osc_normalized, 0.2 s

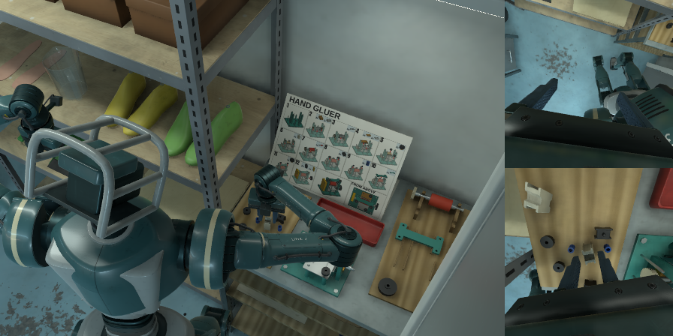R 362 -298 64, 0 0 -100, -6 -100 0, 33. L 229 221 432, 0 0 -100, -34 -94 0, 110. Base. Camera -501 -402 1421, 61 10 -79, 14 -99 -2

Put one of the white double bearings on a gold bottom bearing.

[0.001, -0.002, -0.044, 0.001, 0.004, 0.012, 0.40, 0.000, 0.000, 0.000, 0.000, 0.000, 0.000, -1.00, 0.000, 0.000, 0.000]
